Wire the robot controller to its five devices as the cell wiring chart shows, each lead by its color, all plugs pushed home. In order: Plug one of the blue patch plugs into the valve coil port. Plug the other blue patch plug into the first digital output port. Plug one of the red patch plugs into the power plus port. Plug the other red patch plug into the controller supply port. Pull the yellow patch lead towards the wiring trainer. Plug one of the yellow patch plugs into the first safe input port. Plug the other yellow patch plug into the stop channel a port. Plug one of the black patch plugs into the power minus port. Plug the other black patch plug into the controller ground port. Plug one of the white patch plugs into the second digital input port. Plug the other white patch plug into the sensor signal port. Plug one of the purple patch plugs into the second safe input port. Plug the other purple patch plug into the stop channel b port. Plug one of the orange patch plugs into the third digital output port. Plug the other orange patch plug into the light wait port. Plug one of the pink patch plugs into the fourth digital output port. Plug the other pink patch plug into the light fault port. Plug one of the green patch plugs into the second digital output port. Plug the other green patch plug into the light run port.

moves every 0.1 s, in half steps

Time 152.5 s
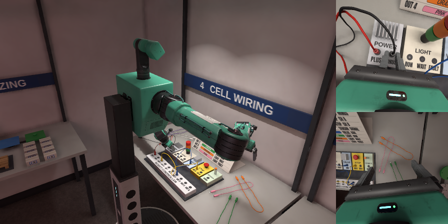C525 R606691515524594525572500431110e553612422 L507760634547582532556500417020e440675690

L479462488498500499507
L467440480e485486512
L457424481502502501500e486480514
L442422504508506513500e480464525
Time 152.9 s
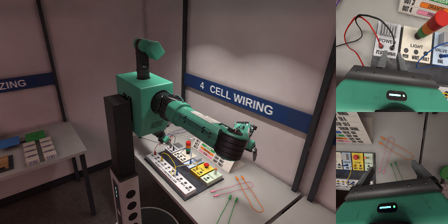C525 R606691515524594525572500431110e553612422 L501748631547582532556500417027e437672692

L429436537515512527500e477448535
L424460559520520542500e481440538
L425484572522526553500e488440535
L426498578520528559500e493442532
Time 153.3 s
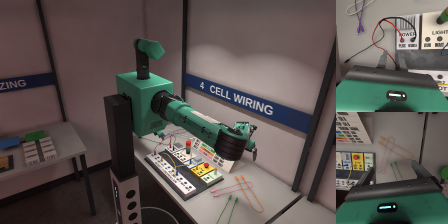C525 R606691515524594525572500431110e553612422 L484739644524589539535529411027e432660700

L429508577516528562500e495448525
L430516576511528563500e498454521
L429524573508528563500e503462517
L430528576504528563500e505466513
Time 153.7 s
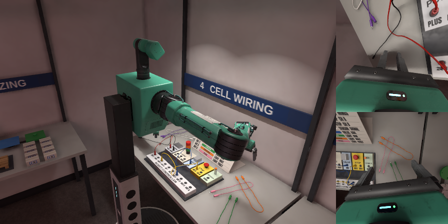C525 R606691515524594525572500431110e553612422 L469743660491589544498544410027e431650704

L432528575498528564500
L432530575495526564500
L434532573491526564500
L437528571487524562500e501504498
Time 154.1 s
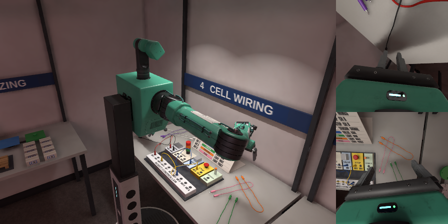C525 R606691515524594525572500431110e553612422 L455749676460580545461530413027e433646706

L440524568484520559500e499508497
L439526562481516553500e507508497
L442528557483514544500
L453532545488508528500e491520492
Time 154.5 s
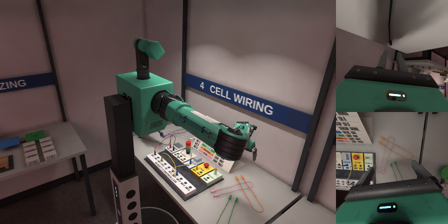C525 R606691515524594525572500431110e553612422 L444756690438566542445502416027e433647706

L462534535495504514500e480522491
L473530523
L484522513
L491510506
